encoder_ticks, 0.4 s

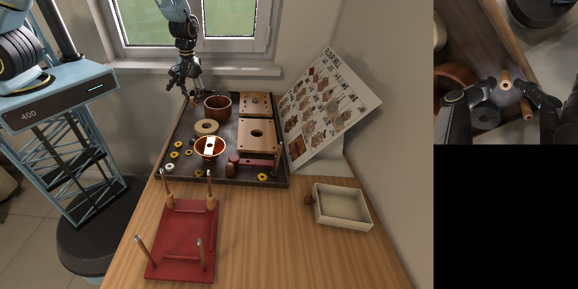R joints -35 36 31 123 -37 30 -81, 319 465 915, 0 0 -100, -100 9 0, 31, tips 0 -29 175, 30 125 157, 0 25 178, -30 125 157. Torso joints 555. Camera 912 -141 1364, -46 60 -66, 81 59 -3
1647,2462,2396,3450,1627,2388,1126,31,0,-29,175,30,125,157,0,25,178,-30,125,157,555

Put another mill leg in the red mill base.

1647,2462,2396,3450,1627,2388,1126,19,0,-23,175,30,125,157,0,19,178,-30,124,157,555
